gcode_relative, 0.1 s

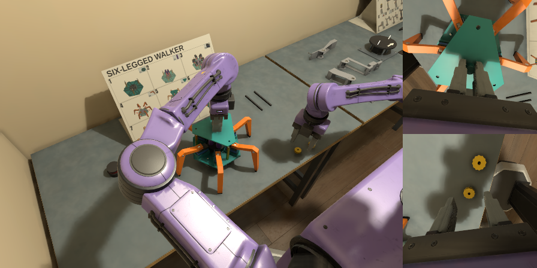R 360 -216 56, 0 0 -100, -95 -31 0, 50. L 519 36 159, 0 1 -100, 86 -51 -1, 17. Base. Camera 100 361 745, 54 -34 -77, -55 -83 -2

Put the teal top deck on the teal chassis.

T2 G91 G1 X0.0 Y0.0 Z0.0 A0.0 B0.0 C0.0 S8.3
